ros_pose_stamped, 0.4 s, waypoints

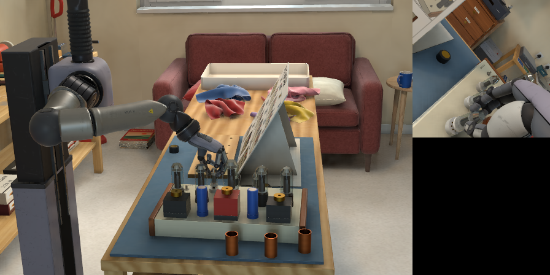R 470 -302 107, 4 2 -100, 100 0 4, 11, tips 13 29 103, 20 53 105, 5 52 105, -8 36 47. Base. Camera 669 -1846 718, -13 94 -31, 99 13 -3
pose: {position: {x: 0.4703, y: -0.3021, z: 0.1075}, orientation: {x: 0.706, y: 0.708, z: 0.019, w: 0.006}}
gripper: {position: 0.0109}
thumb: {thumb_x: 0.0126, thumb_y: 0.0290, thumb_z: 0.1035}
index: {index_x: 0.0198, index_y: 0.0526, index_z: 0.1049}
middle: {middle_x: 0.0048, middle_y: 0.0525, middle_z: 0.1048}
ring: {ring_x: -0.0083, ring_y: 0.0360, ring_z: 0.0475}
base: {forward: 0.0000, left: 0.0000, turn_left: 0.000}

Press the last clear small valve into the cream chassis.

pose: {position: {x: 0.4703, y: -0.3021, z: 0.1015}, orientation: {x: 0.707, y: 0.707, z: 0.019, w: 0.006}}
gripper: {position: 0.0000}
thumb: {thumb_x: 0.0148, thumb_y: 0.0422, thumb_z: 0.0982}
index: {index_x: 0.0190, index_y: 0.0444, index_z: 0.1028}
middle: {middle_x: 0.0045, middle_y: 0.0457, middle_z: 0.1021}
ring: {ring_x: -0.0083, ring_y: 0.0352, ring_z: 0.0481}
base: {forward: -0.0004, left: -0.0004, turn_left: 0.000}
